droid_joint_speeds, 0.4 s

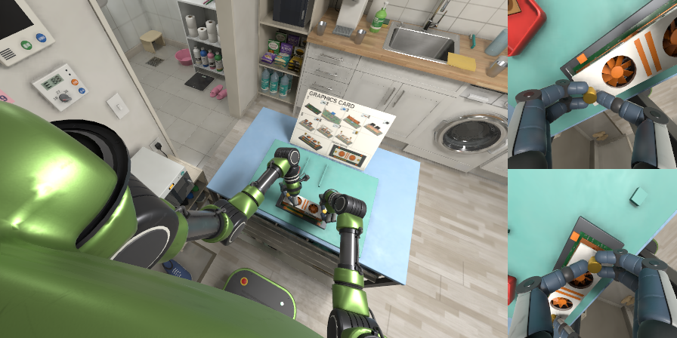R joints -13 2 90 18 -56 152, 519 -89 73, -2 0 -100, -81 -59 1, 8, tips 0 -13 129, 12 12 130, -12 12 130. L joints -11 17 71 36 -106 65, 517 76 73, 1 0 -100, -64 -77 0, 8, tips 0 13 129, 12 -14 130, -12 -12 130. Torso joints 816. Base. Camera 96 32 948, 47 24 -85, 46 -89 0

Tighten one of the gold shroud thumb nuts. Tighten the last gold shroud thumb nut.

[0.18, 0.14, -0.16, 0.85, -0.60, -1.59, 0.87, 0.000, -0.016, 0.003, 0.000, 0.013, 0.004, 0.000, 0.013, 0.003, 0.06, -0.25, 0.35, 0.24, 0.70, 1.09, 0.88, 0.000, 0.013, -0.001, 0.000, -0.015, 0.000, 0.000, -0.012, -0.001, 0.000, 0.000, 0.000, 0.000]
